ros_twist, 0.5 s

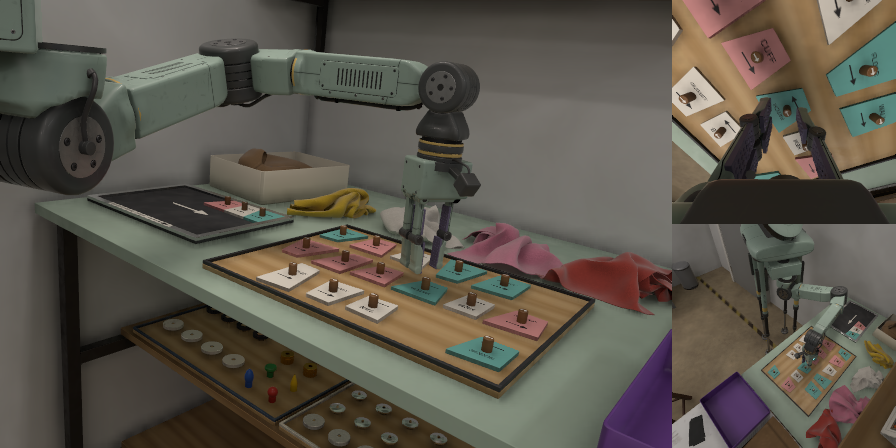R 725 -52 63, 0 0 -100, 100 -1 0, 32. Base. Camera 248 -710 319, 43 86 -26, 90 -42 9

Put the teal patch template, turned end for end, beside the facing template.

twist: {linear: {x: 0.004, y: -0.010, z: -0.006}, angular: {x: 0.00, y: 0.00, z: 0.00}}
gripper: {position: 0.032}
cmd_vel: {linear: {x: 0.000, y: 0.000}, angular: {z: 0.000}}
